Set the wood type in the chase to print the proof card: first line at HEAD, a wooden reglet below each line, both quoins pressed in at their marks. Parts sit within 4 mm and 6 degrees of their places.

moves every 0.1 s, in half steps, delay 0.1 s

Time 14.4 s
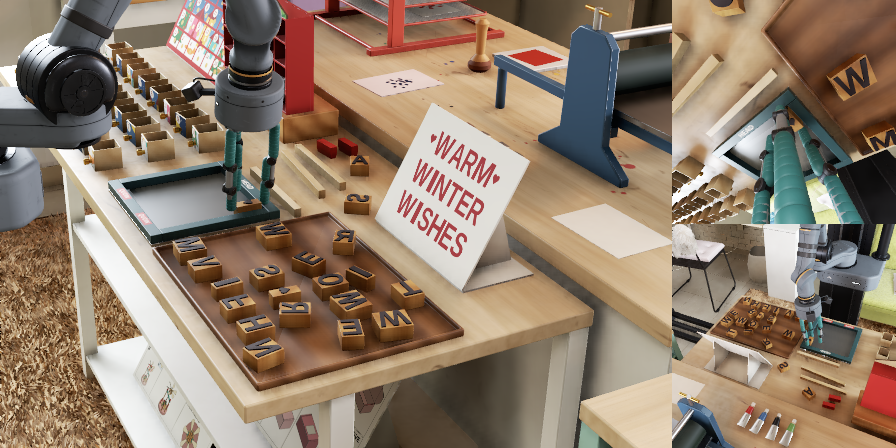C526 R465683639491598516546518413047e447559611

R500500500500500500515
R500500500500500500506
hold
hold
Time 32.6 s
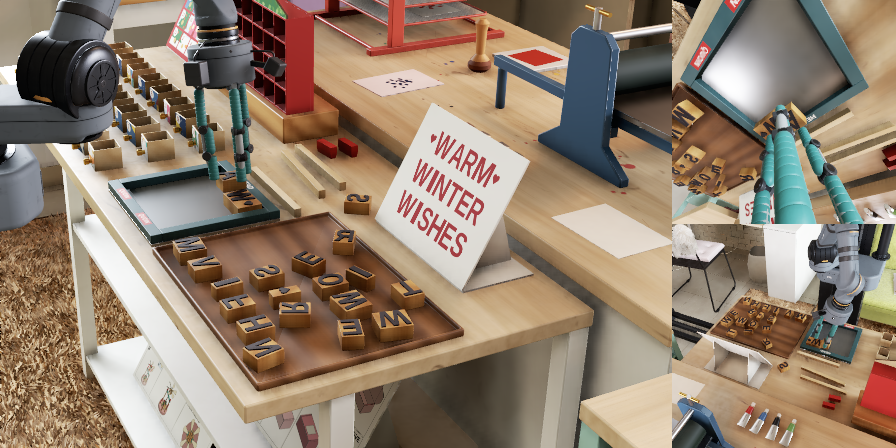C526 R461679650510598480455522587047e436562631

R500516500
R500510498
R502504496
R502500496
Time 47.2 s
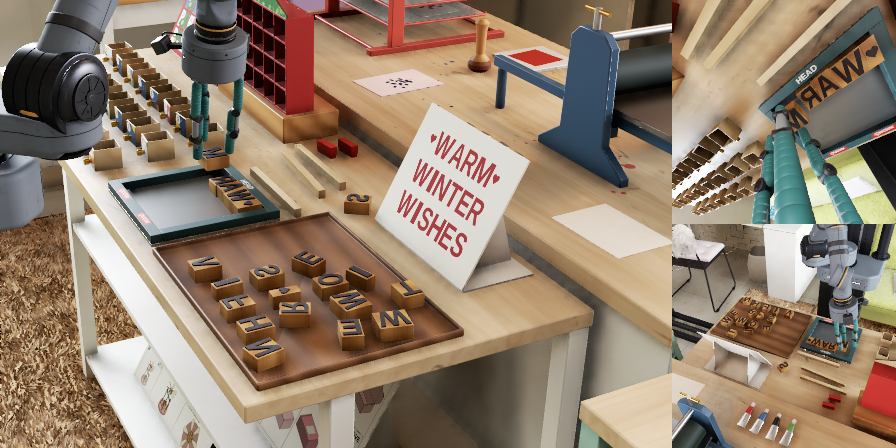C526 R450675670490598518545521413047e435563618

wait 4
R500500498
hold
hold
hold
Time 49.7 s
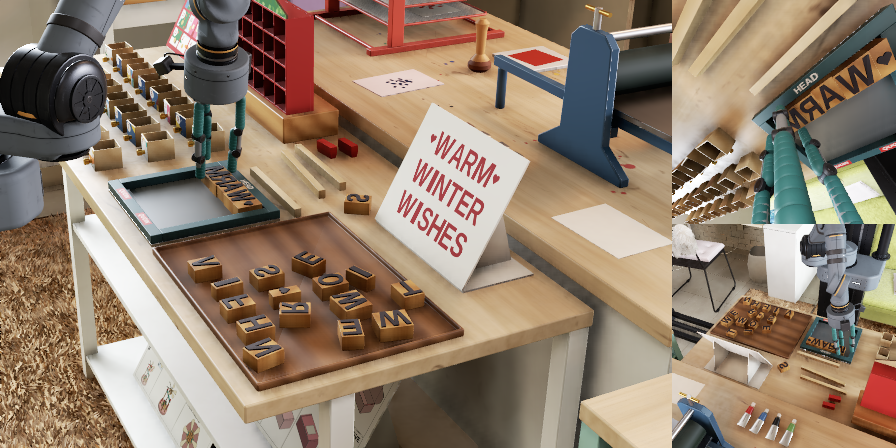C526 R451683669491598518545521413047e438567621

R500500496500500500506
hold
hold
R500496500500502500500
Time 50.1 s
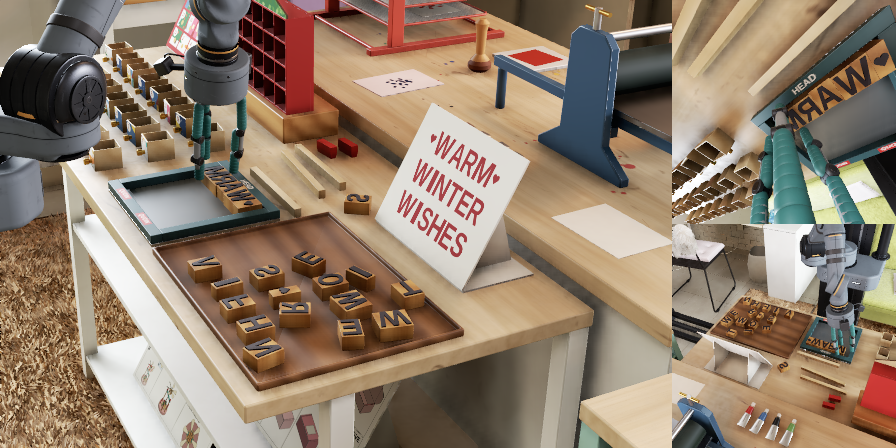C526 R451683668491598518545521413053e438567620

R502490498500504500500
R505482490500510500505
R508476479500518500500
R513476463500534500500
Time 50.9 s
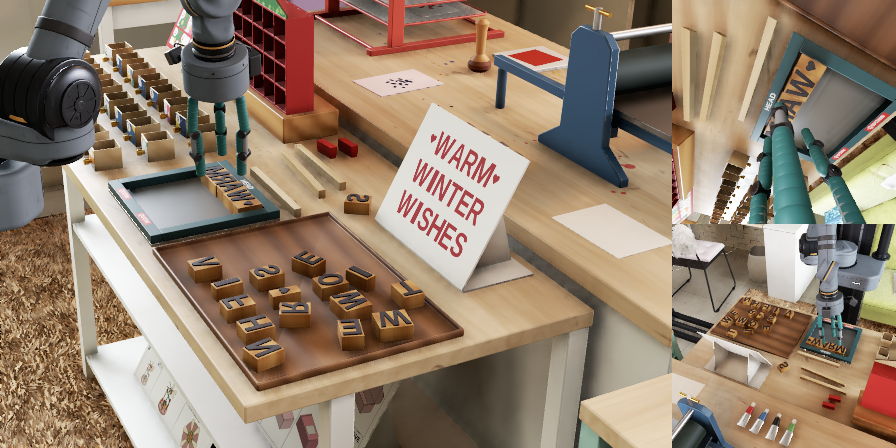C526 R457676651502598521491521403058e434559605

R542500389500598500500
R540500387498600500500
R540502387498600502500
R540502389500600502500e498496456
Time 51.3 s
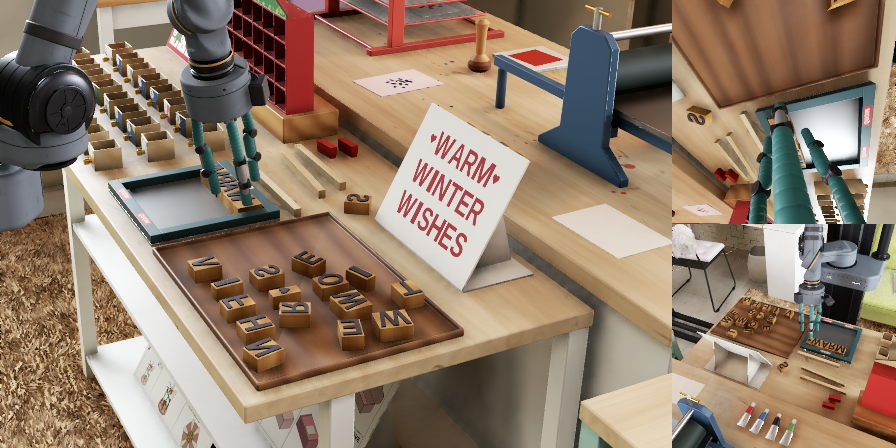C526 R466676627515598514427521435058e432555593

R541500383498602500500e495504449
R541498381498602500500e500504454
R541500383498602500500
R541500383498604500500
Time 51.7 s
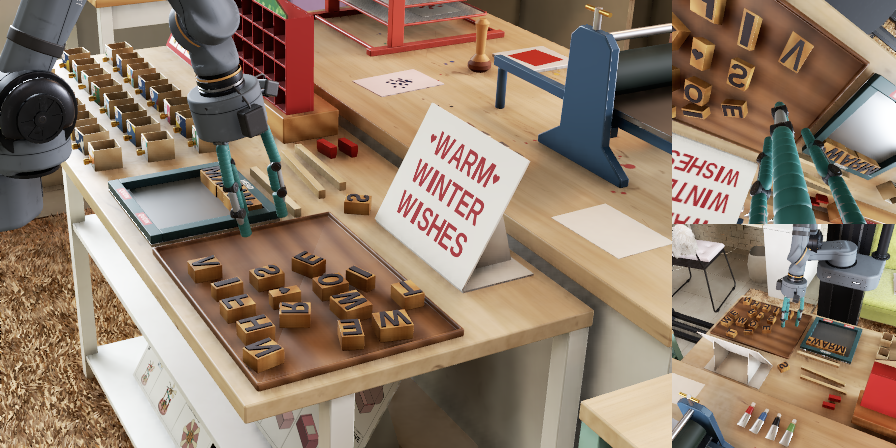C526 R475677601520598500402520506058e433555583

R541498383498602500500
R534498393498592500500
R525500418498570500500
R522500438498556500500
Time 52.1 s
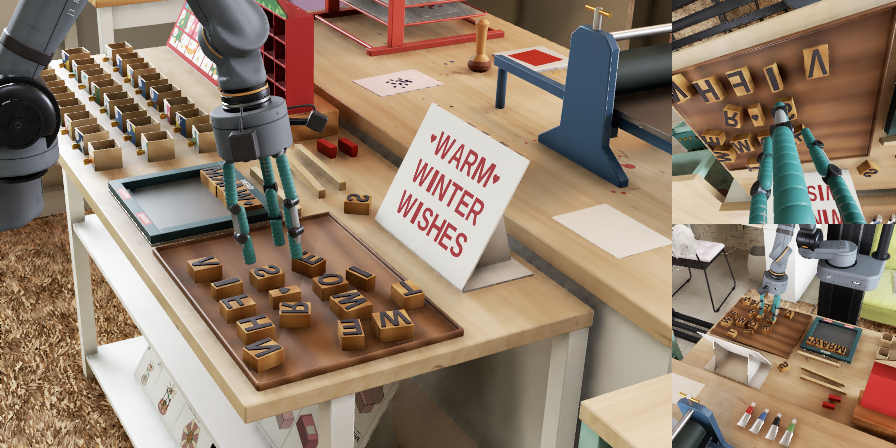C526 R482677577514598487430519569058e437557575

R519498443498550498500e505524470
R517500445498546498500e488544459
R512500453498540500500e485550465
R507502470500528500500e488538477
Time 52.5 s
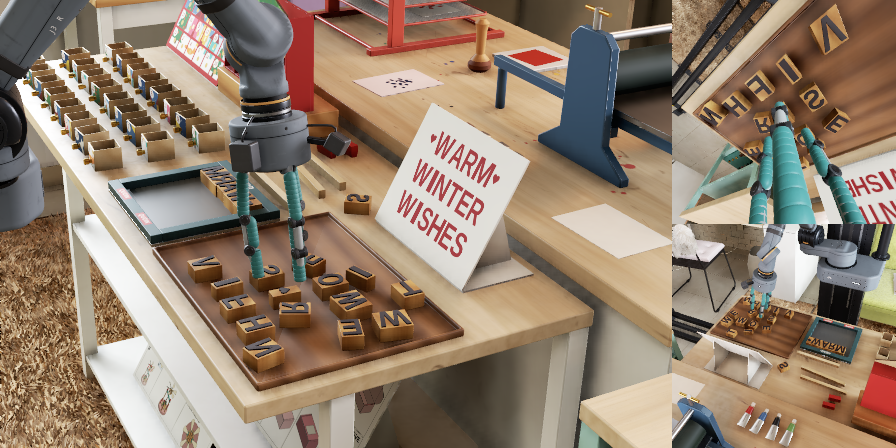C526 R485676567509598482454521586058e437565568

R505506488500514498500e491524487
R502506496500506498500e494512495
R500504498e500504498
Re502502498
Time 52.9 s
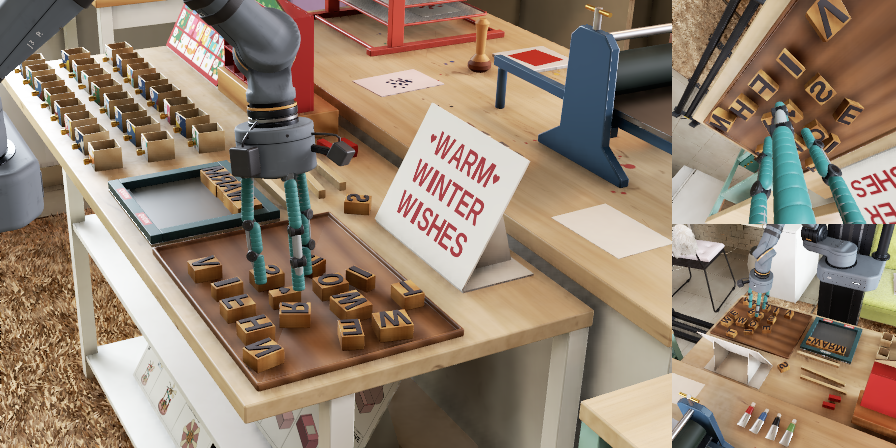C526 R486677566509598481460521589058e435568566

hold
R500500500
hold
hold
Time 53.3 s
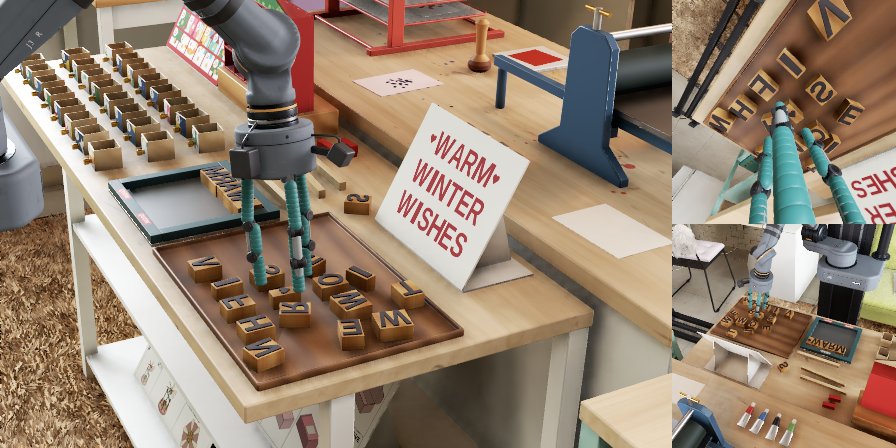C526 R486678566509598481460521589058e435568566

R500502500500498500500
R500506502
R498512502
R498516502e498516502
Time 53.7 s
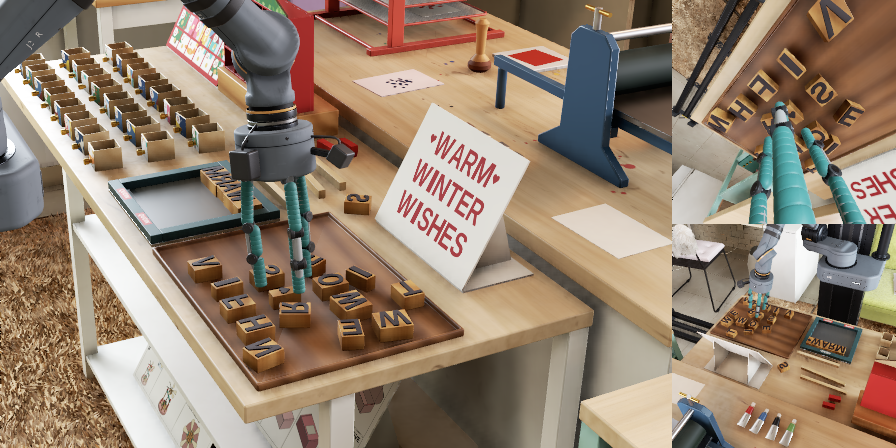C526 R486679566509598481459521589058e436569566

R500516500
R500516500
R502512500
R500506500500500500487
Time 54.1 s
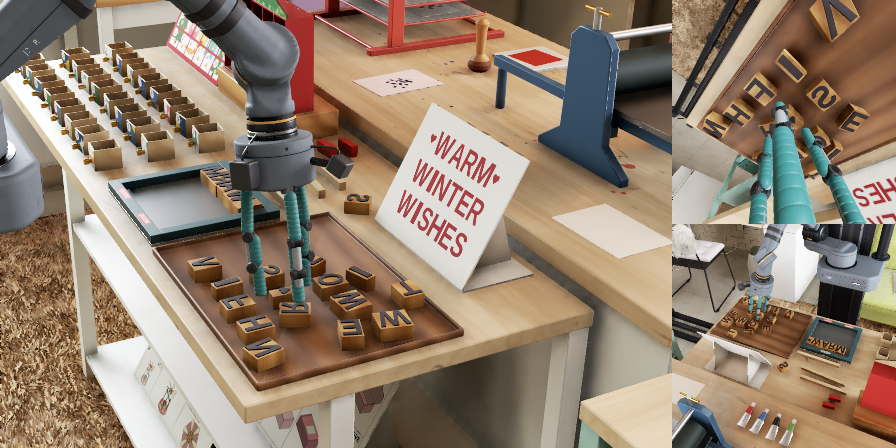C526 R486682566509598481459521589058e436572567

hold
hold
hold
R500500500500500500490
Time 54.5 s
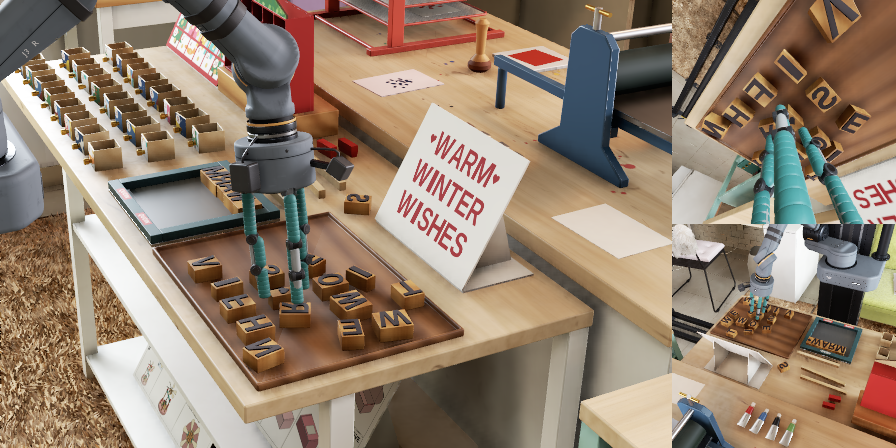C526 R486682566509598481459521589047e436573567

R500492500
R500482500
R500472502500496500500
R497466508500492502500
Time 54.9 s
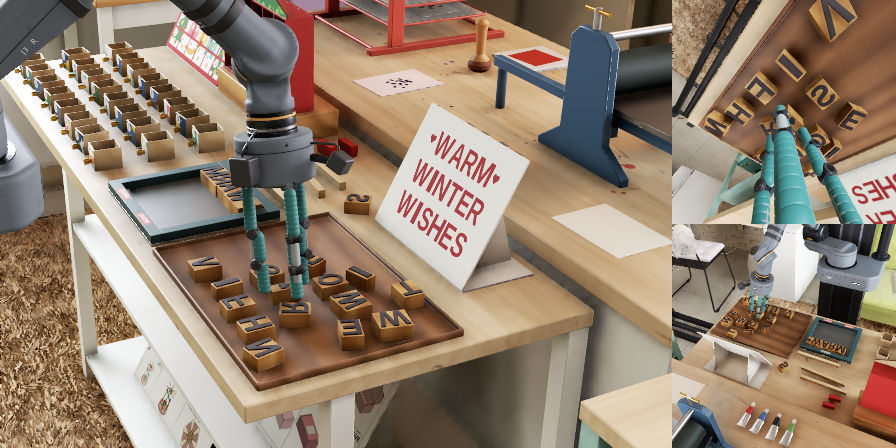C526 R486679566509598481458521588047e434571566

R492464519500484502500
R489468535500472500500
R483480557500456500500e484468521
R477492574500440500500
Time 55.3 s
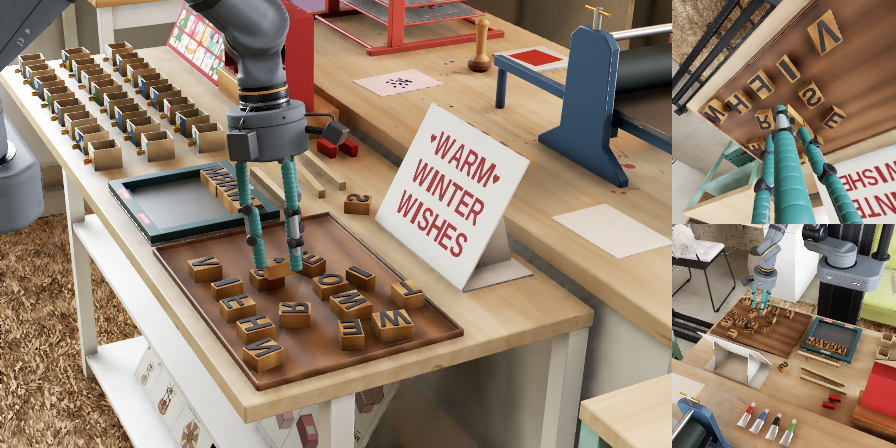C526 R483672574513598484440521577047e430565568

R474500592500424500500
R464500607500412500500
R461498617500406500500
R459500623500402502500
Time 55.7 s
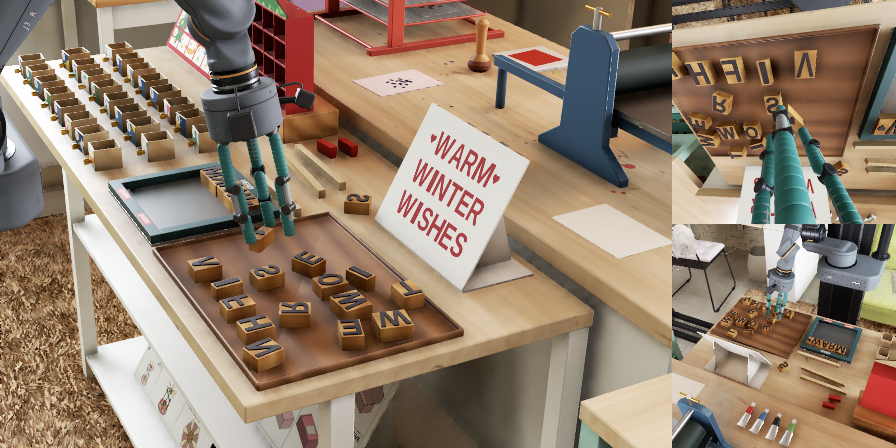C526 R476672596521598494406522526047e424561576

R459500625502398502500
R459500625502398502500
R459500623502400500500
R457500625502398500500
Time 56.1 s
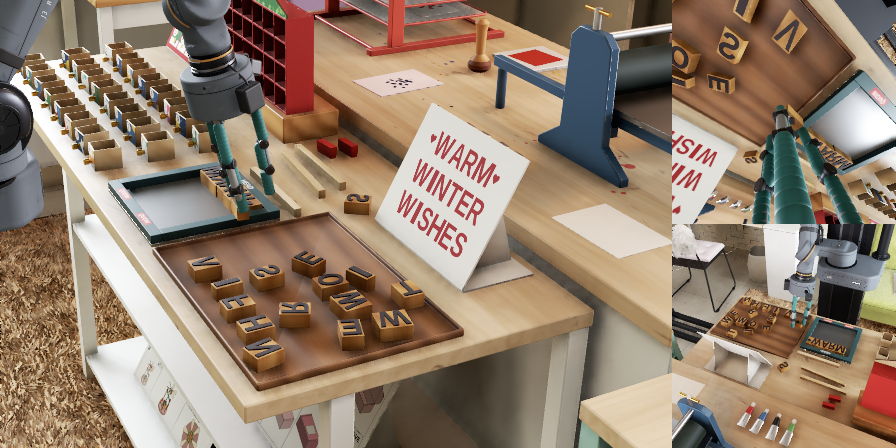C526 R466672627518598511420521444047e424559585

R457500625502398502500
R457500623502400502500
R457500621502402502500e521524562
R457498617502404500500
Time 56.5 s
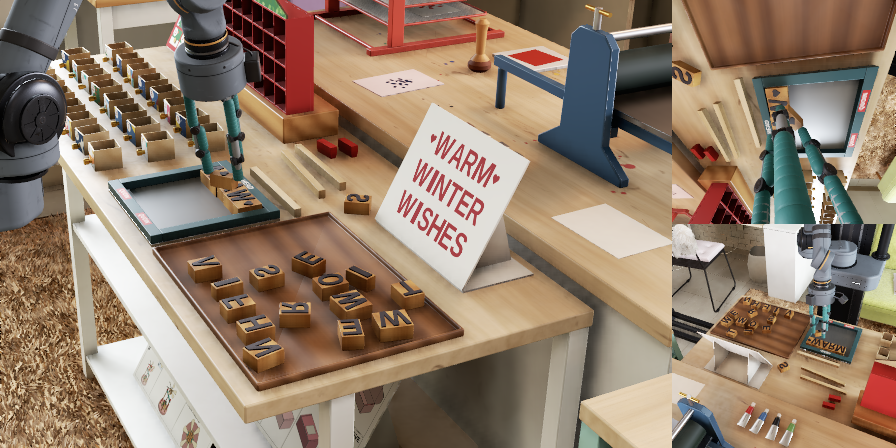C526 R457672650505598519472520406047e428562598

R458498607502410500500
R466500593502422500500
R473502574502438500500
R479502556502452500500
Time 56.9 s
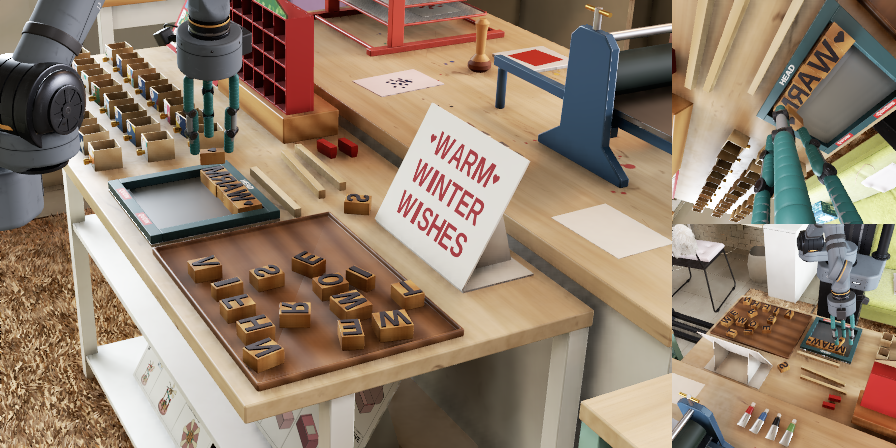C526 R449672672492598519534520408047e432566613

R487506535502470500500
R492512519500484500500
R497512508500492500500
R500510502
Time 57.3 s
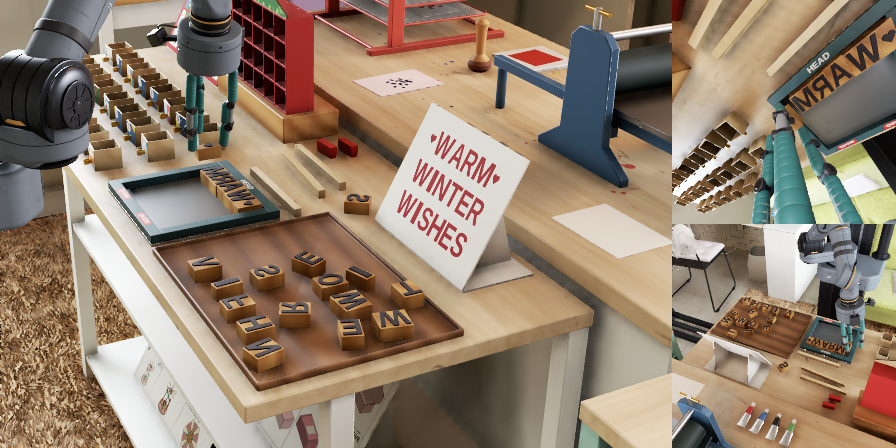C526 R447674676490598518545520413047e433569618

hold
R500502500
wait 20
R500502500
R500504502498500500500
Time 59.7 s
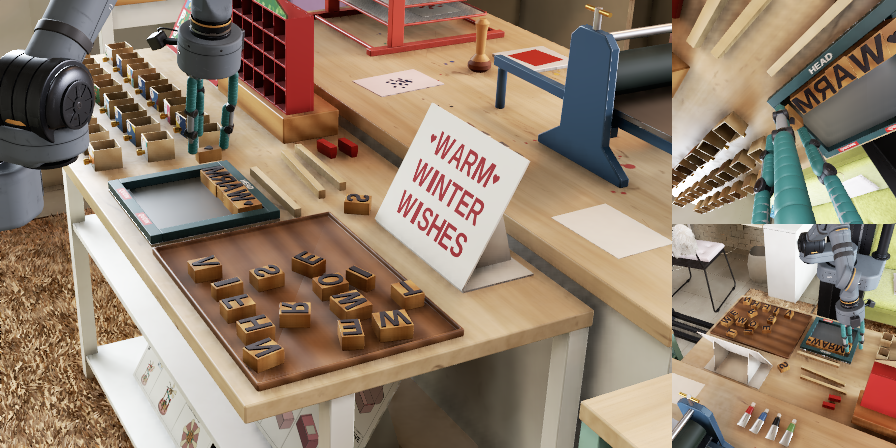C526 R447675676490598518545520413047e433569619

R500506502496500500500
R502508502
R502508502
R500510500
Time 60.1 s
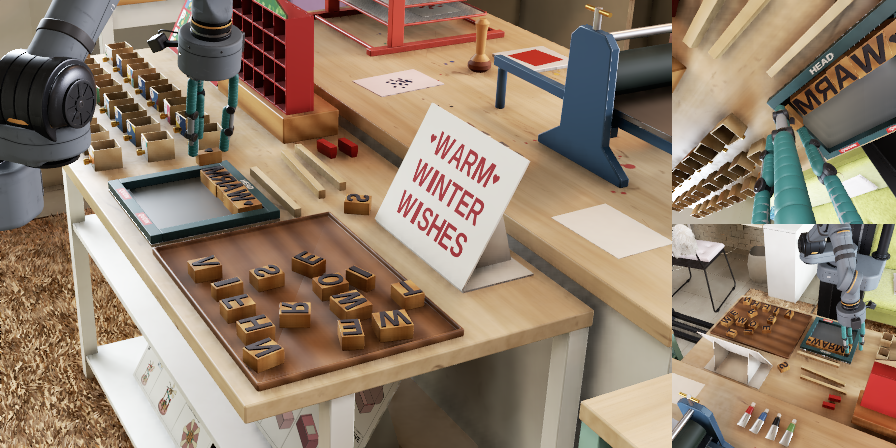C526 R447677676490598516545519413047e434571620

R500510498
R500508498
R500504498
R502502496
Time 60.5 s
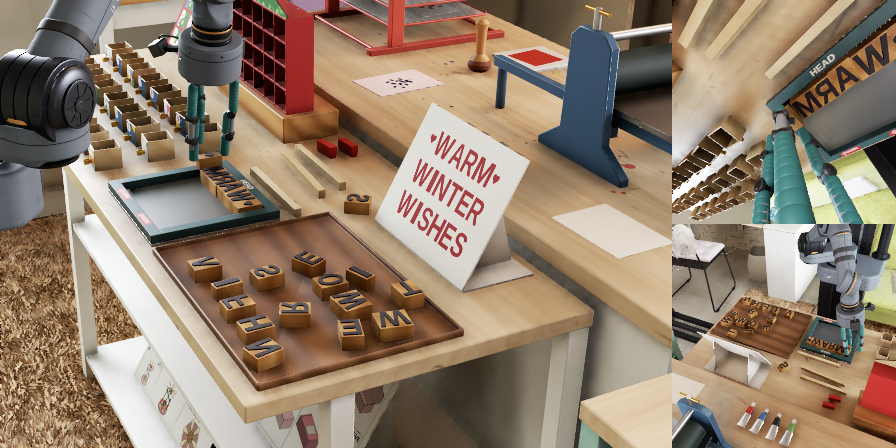C526 R447678676490598516545519413047e434571621

R502500496
hold
R500502500
R500504500
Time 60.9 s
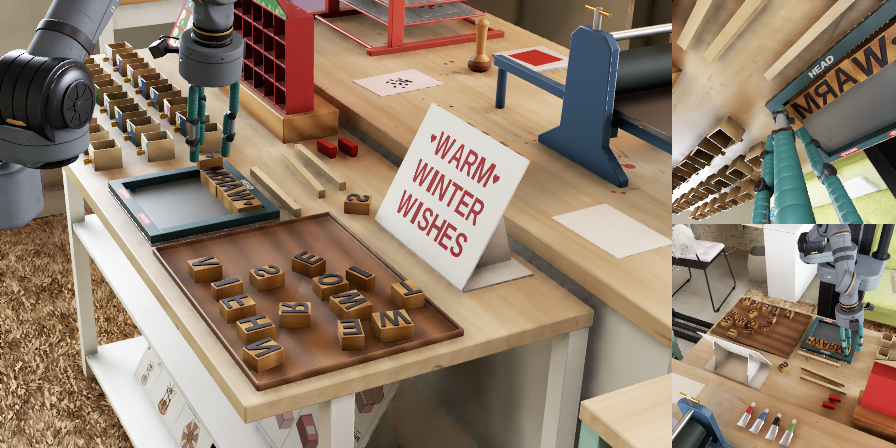C526 R448679675490598516545519413047e434571620

R500508500
R500510500
R500512500
R500512500
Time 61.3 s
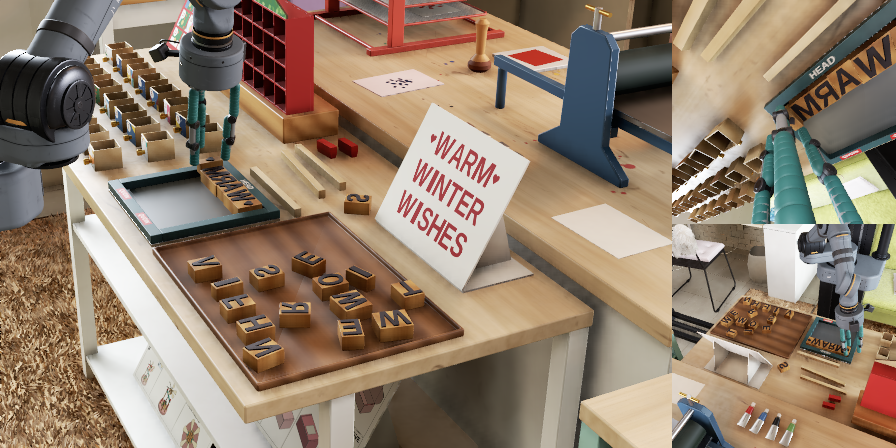C526 R448681675490598516545519413047e435572621

R500510500
R500510500
hold
hold
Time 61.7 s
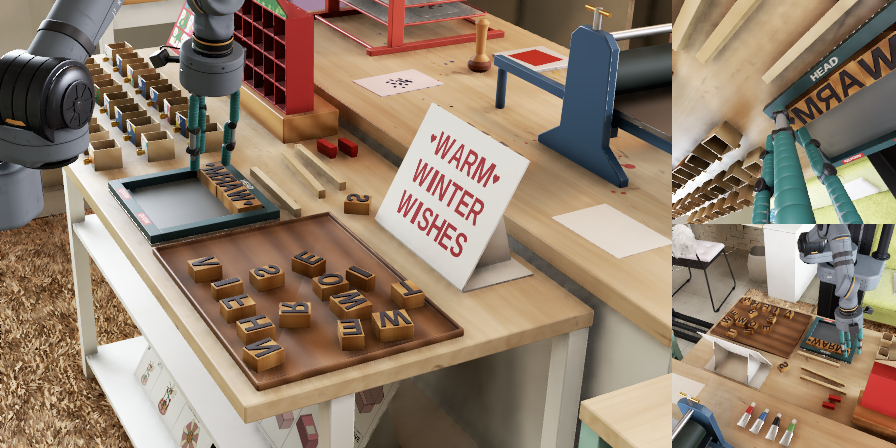C526 R448683675490598516545519413047e435573622

hold
R500502500500500500515
R500502500500500500507
hold
hold
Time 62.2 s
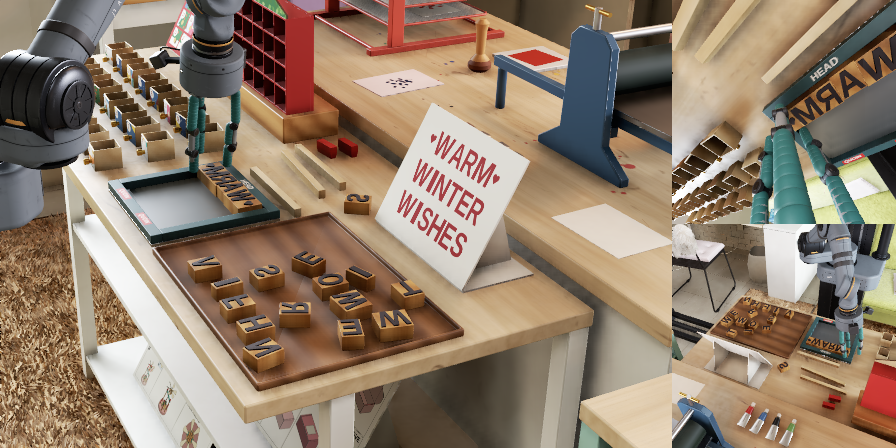C526 R448683675490598516545519413054e435573622

R500498500
R502494500500504500500
R504488500500512500478
R514480499496534500500
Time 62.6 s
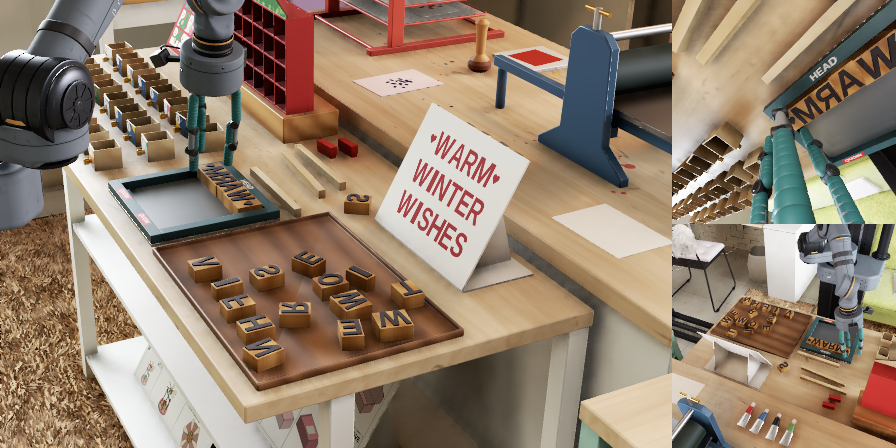C526 R449681675491598517538519409047e435573621

R524476498492558497500
R534480497490578497500
R541484496488590499500e501502508
R545490496488596503500
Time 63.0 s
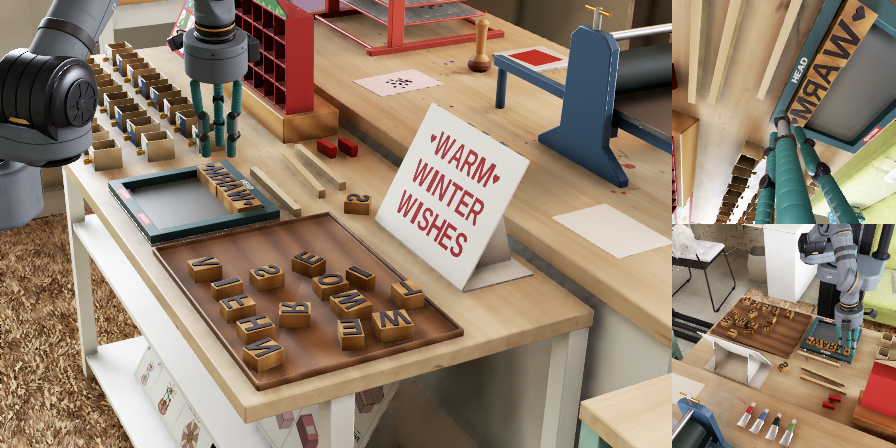C526 R455677675500599512488512401032e434571622

R547498494488598503500
R545504494490596505500
R541508494491592505500
R533514493493574505500
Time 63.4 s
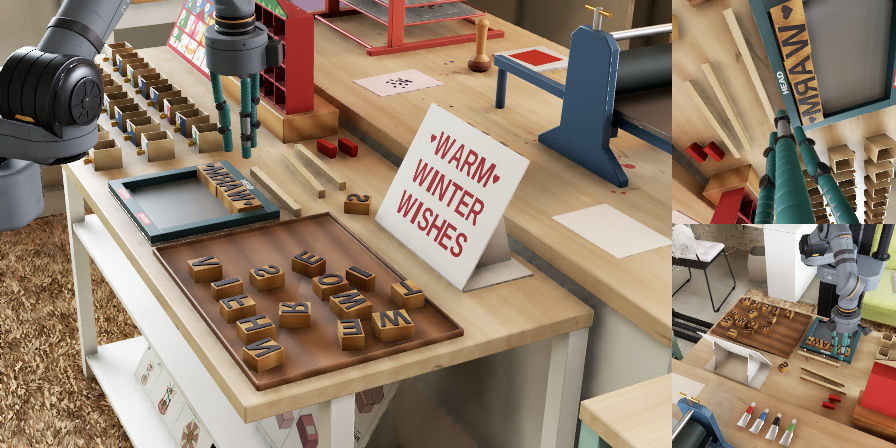C526 R465677673501600503425503434032e439574626

R522522496496550504500
R512522497498528502500
R504516498
R500508500500502498500
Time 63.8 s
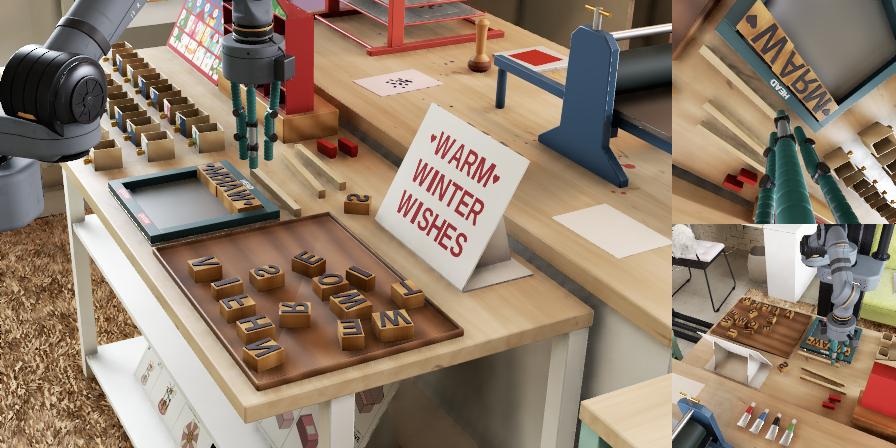C526 R468681673499600500411500455032e443578629

hold
hold
hold
R500502500
R500506500
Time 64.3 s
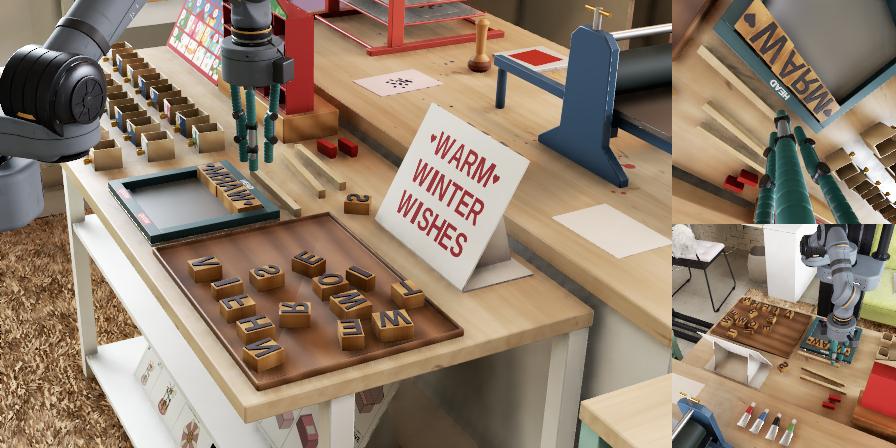C526 R468682673500600500411500455032e442578629

R500512500
R500516500
R500516500
R500516500
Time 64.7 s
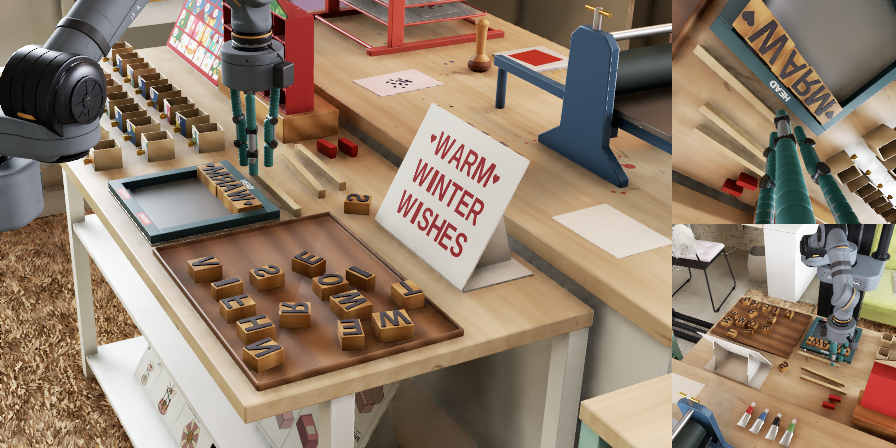C526 R468685673500600500411500455032e443579630

R500512500
R502506500500500500487
hold
R500500502
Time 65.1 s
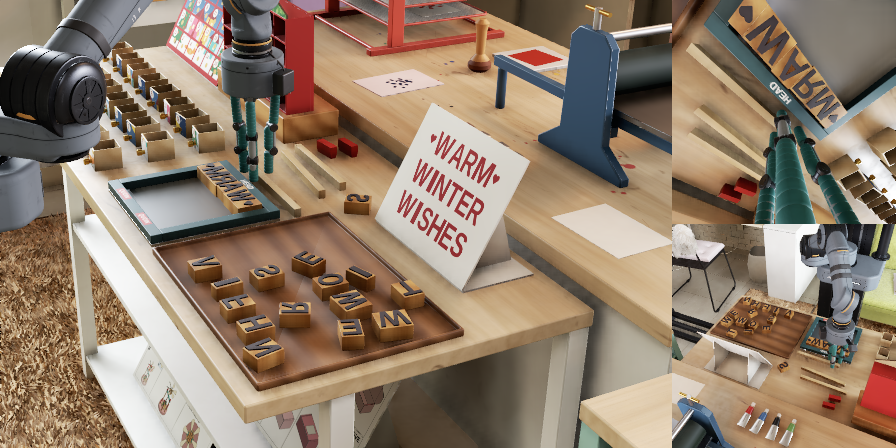C526 R468687673500600500411500455027e443580630

hold
hold
hold
R500500500500500500490
R500494498
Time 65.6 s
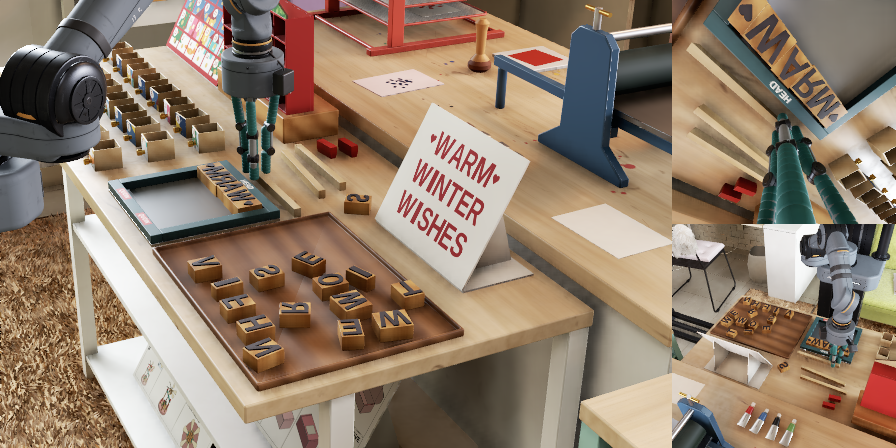C526 R468687673500600500411500455020e443580630

R500484498
R500470500
R494460497
R473454492502498502500
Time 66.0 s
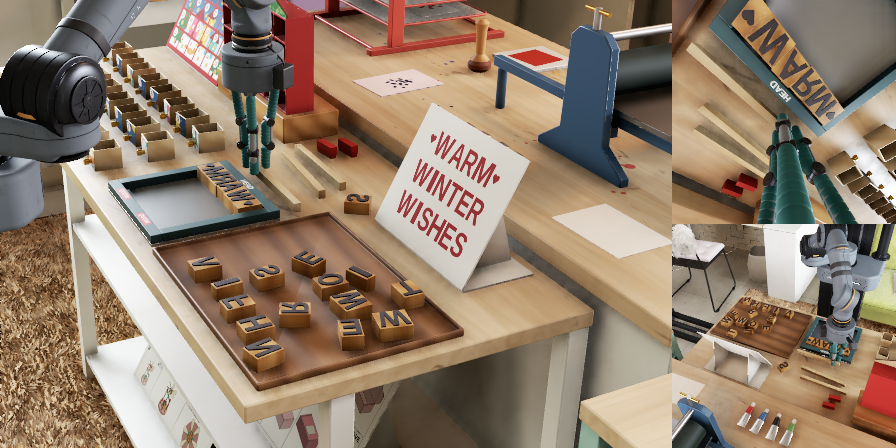C526 R468682673500600500411500455019e442577628

R445456485504498504500e465468461
R426466477506500505500
R414476474505500507500
R420492477505500507500
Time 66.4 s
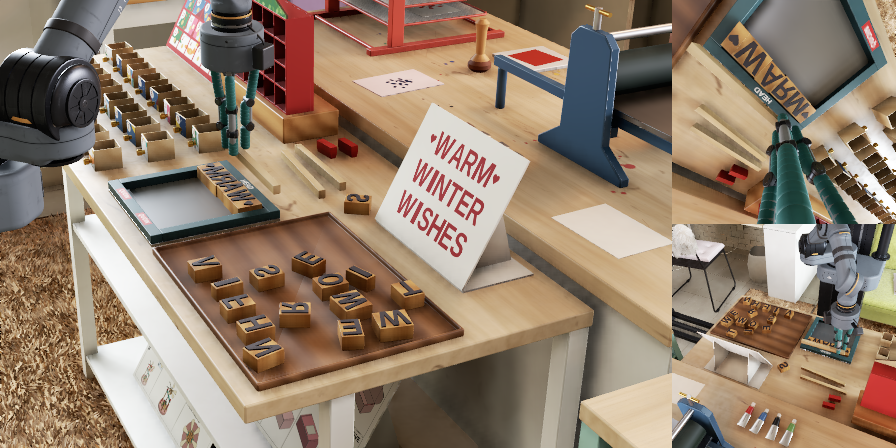C526 R455673669499600504411501454019e433569619

R432504480505498507500
R459508486
R484506495
R498504500
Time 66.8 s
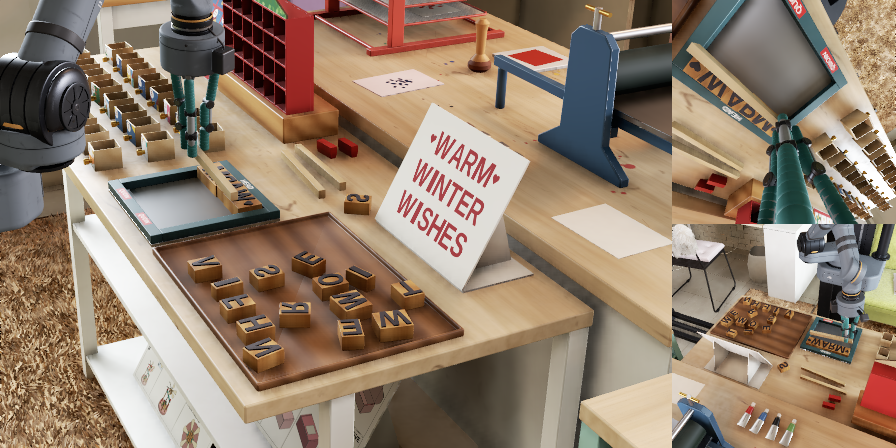C526 R443674665495600507412499453019e428566615

R500504502
hold
hold
hold
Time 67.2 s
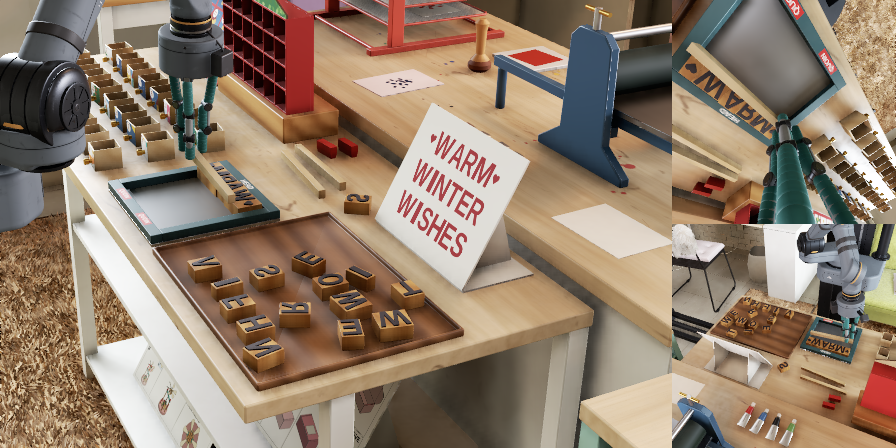C526 R443674665495600507412499453019e428567615

R500502502
R500506502500500498500
R500514502
R500520500
R500524500
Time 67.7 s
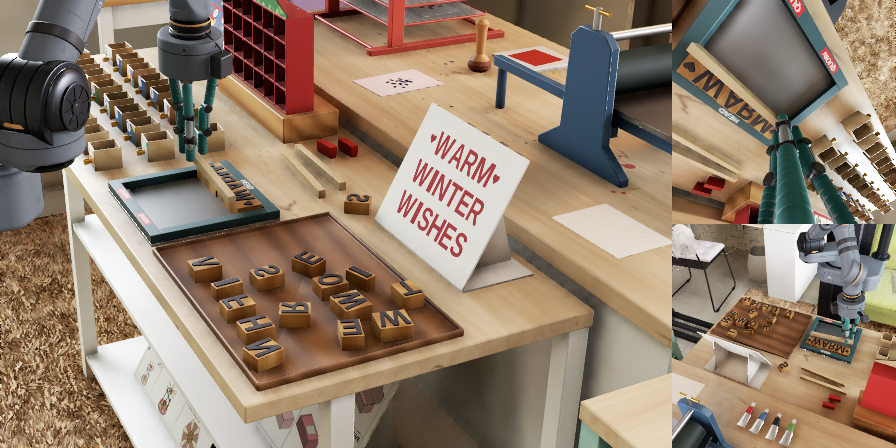C526 R443677666496600507412500453019e428568617

R500522500
R502516500
R502510500
R502506500
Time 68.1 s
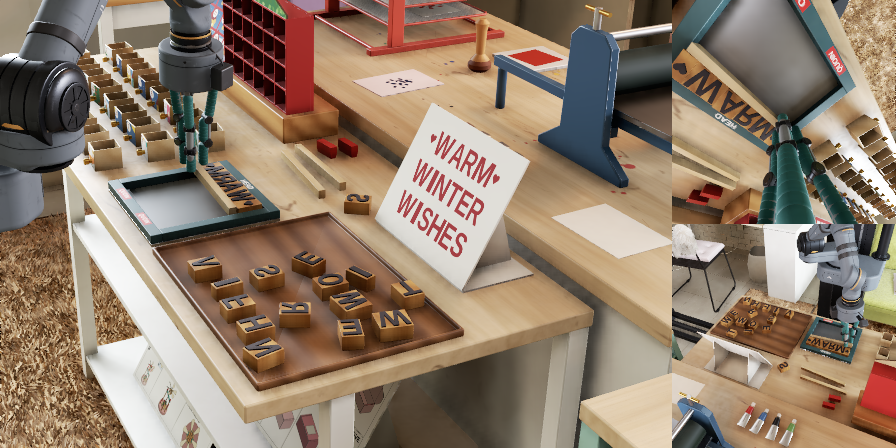C526 R443681666496600507412500453019e429570618

R504502502
R506500503
R506500503
R506502503
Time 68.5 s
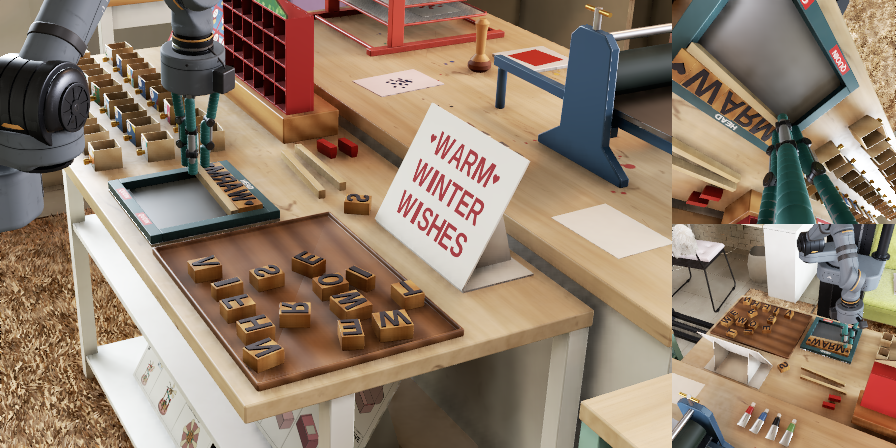C526 R444681666496600507412500453019e430570618

R504502500
R502502498
R502502496
hold
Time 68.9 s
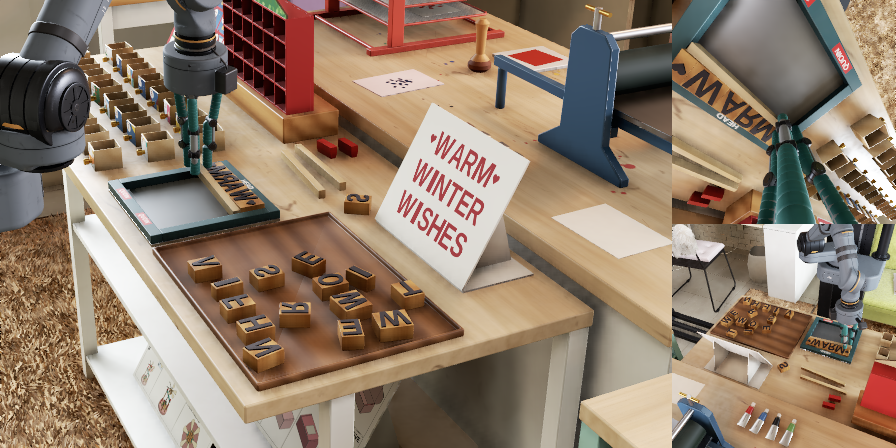C526 R445682666496600507411500454019e430571619

hold
hold
R500500500500498500515
R500500498500498500509
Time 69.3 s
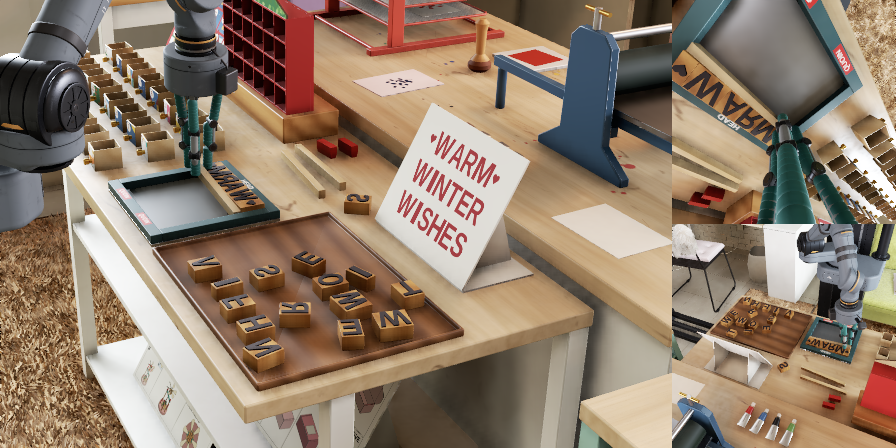C526 R445682666496600507412500453023e430571618

hold
R500500500
R500496500
R502490498
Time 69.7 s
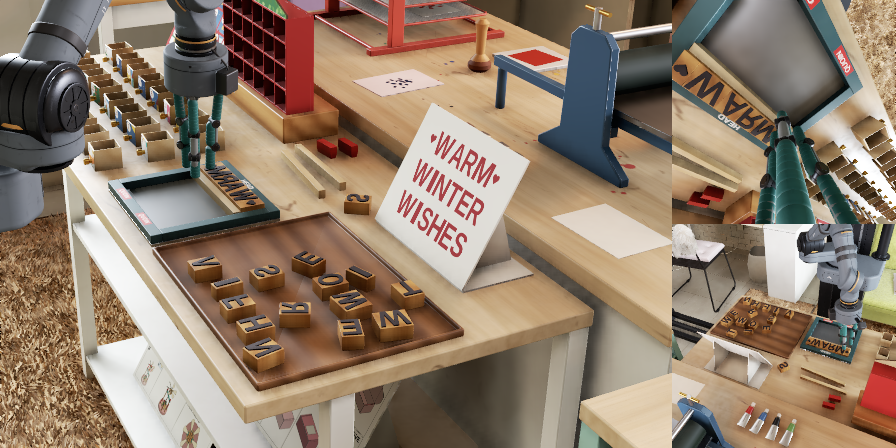C526 R445682666496600507412500453029e430570618

R507484493500502500529
R511480485500502498500
R519480472500502498500
R528486456500502498500
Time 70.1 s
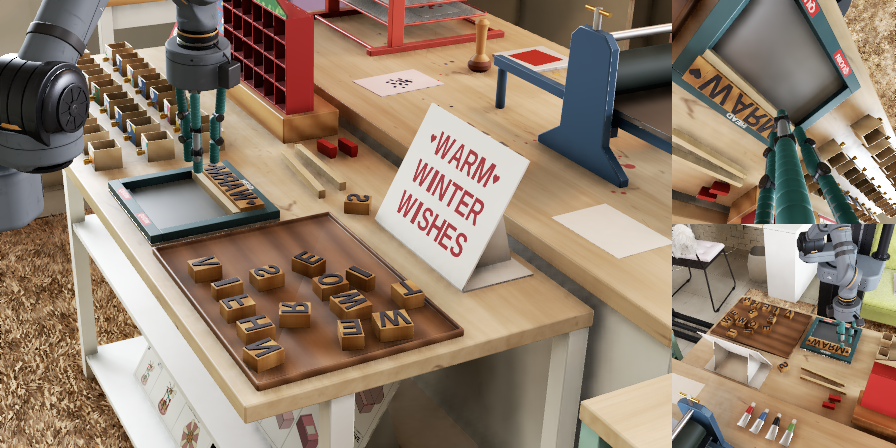C526 R447677662497600508411501454040e430568614

R542494439500504496500
R553498426500504496500
R560498413500504496500
R567500402501506494500
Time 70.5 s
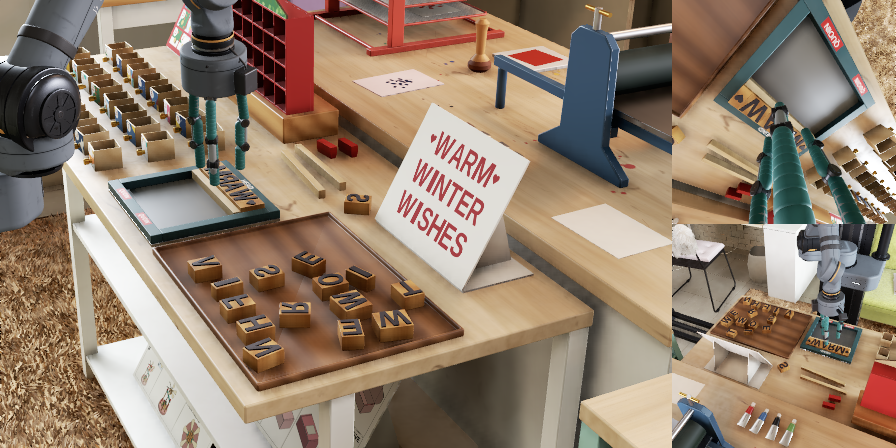C526 R460677644501600509410504457058e433565603

R572500394499508494500
R574500390499508494500
R576500390499506494500e516500433
R576500388499506492500e516504435
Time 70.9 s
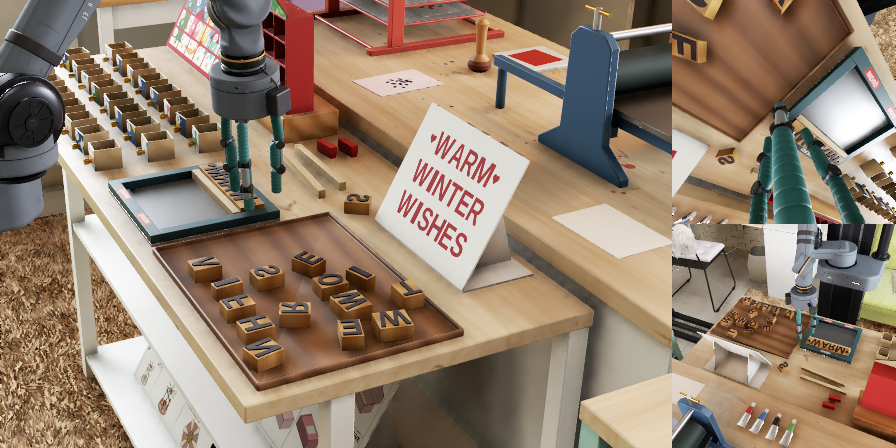C526 R477677620505600508408508462058e437564589

R576498388499508492500e519504440
R578498391499508492500e521506442
R576500390499506494500e523512442
R574500390499506494500e527516444
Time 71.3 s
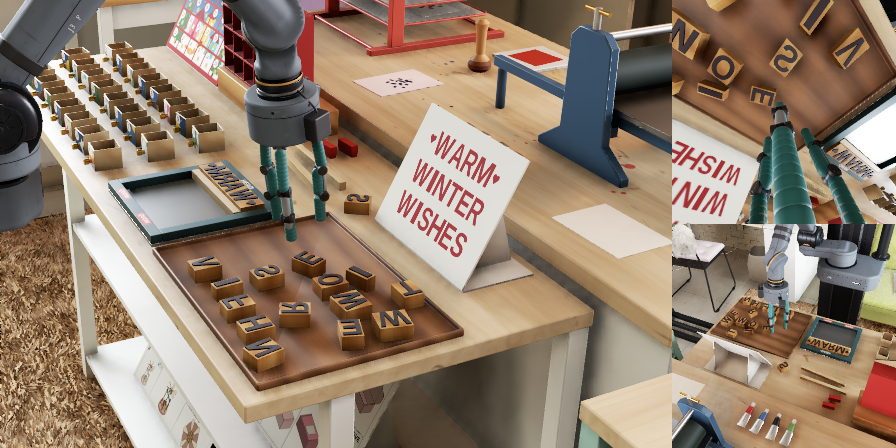C526 R491676599510599508407512466058e442566575

R576500390499508492500e525520444
R576500390497508492500
R572500392497506492500
R569500400499506492500
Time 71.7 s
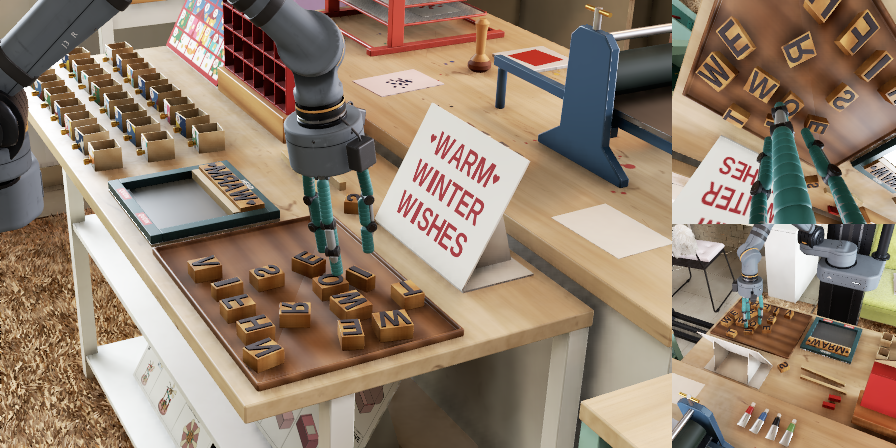C526 R508676575515599507406516470058e448570563

R562500411499506494500
R555498421499506494500
R546500438499504494500
R534500455498504496500
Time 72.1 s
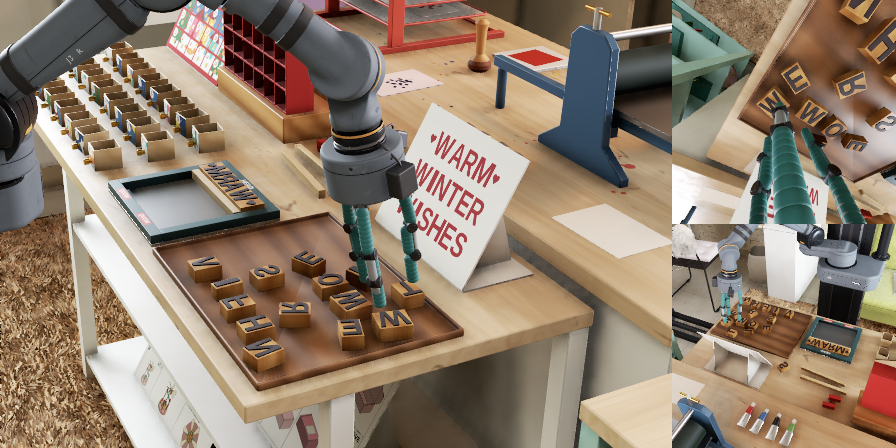C526 R520676557518598507405519474058e454575554

R523500468498502496500
R514504481
R507504491498502498500
R504504498
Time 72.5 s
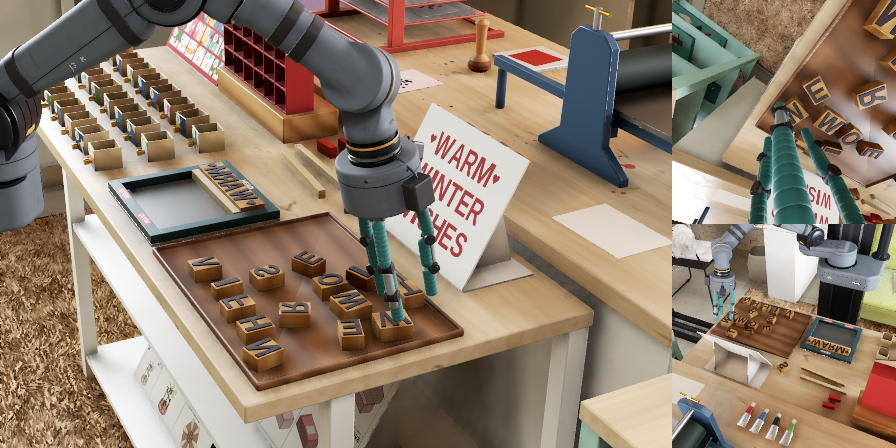C526 R523677552520598505405521475058e456577552

hold
R500502500
hold
R500502500
hold
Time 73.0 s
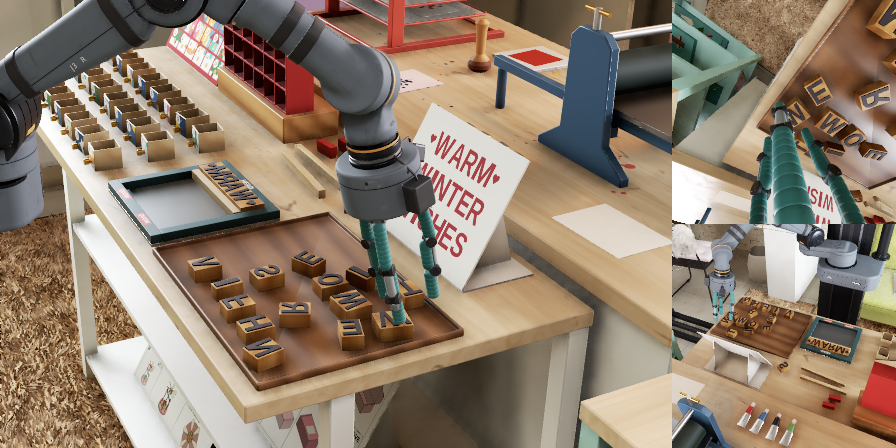C526 R523678552520598505405521475058e457578552

hold
hold
R498502504
R495504508500498500500
R497510508
